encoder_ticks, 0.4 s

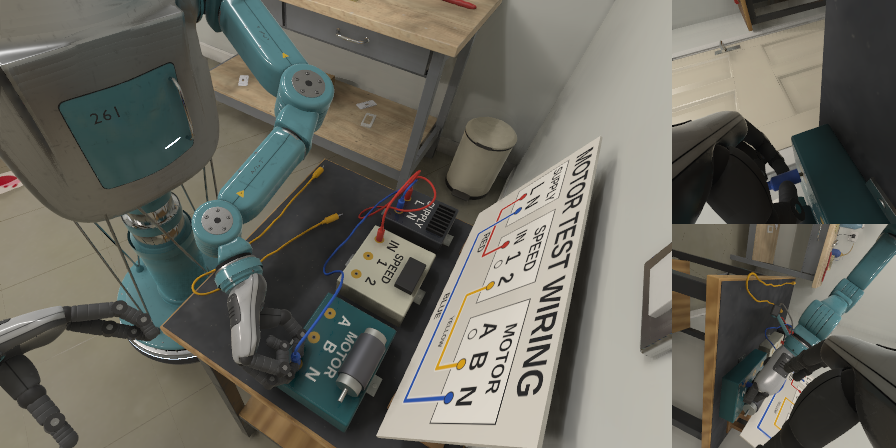R joints 133 74 -141 111 -11 27 20, 520 -256 147, 81 30 -50, -35 94 0, 96, tips 15 -12 123, 21 106 124, 4 106 125. L joints 78 -1 -94 74 -2 -60 20, 639 -82 57, 81 35 -47, -43 90 -7, 1, tips 17 -34 106, 19 -55 109, 7 -45 63. Torso joints 271. Base. Camera 764 -210 579, -38 51 -77, 75 66 7
3556,2895,442,3312,1925,2355,2279,96,15,-12,123,21,106,124,4,106,125,2936,2042,976,2894,2025,1369,2280,1,17,-34,106,19,-55,109,7,-45,63,271,0,0,2048

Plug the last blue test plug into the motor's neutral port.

3552,2892,445,3307,1929,2358,2276,96,15,-12,123,21,106,124,4,106,125,2920,2034,969,2869,2010,1385,2290,0,19,-47,99,23,-37,97,7,-45,62,271,0,0,2048
